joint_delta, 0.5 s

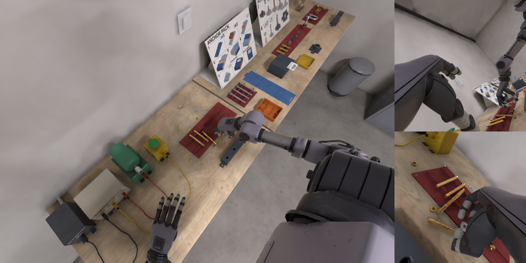R joints -26 41 102 46 -36 -12, 345 -447 837, 0 0 -100, 96 26 0, 9, tips 15 29 108, 22 63 110, 5 43 75, -11 40 66, -27 37 59. L joints -28 -10 116 94 -75 -95, 275 -42 994, 31 -85 -43, -15 40 -90, 96, tips 15 12 123, 26 -105 124, 5 -106 125, -16 -106 122, -40 -102 103. Torso joints 576. Base. Head -52 63. Camera 199 -49 1669, 28 -36 -89, -78 -62 0

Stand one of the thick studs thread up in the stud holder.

R523470461513500452501t500500500i500500500m500500500r500500500l500500500 Lt500500500 B500500500
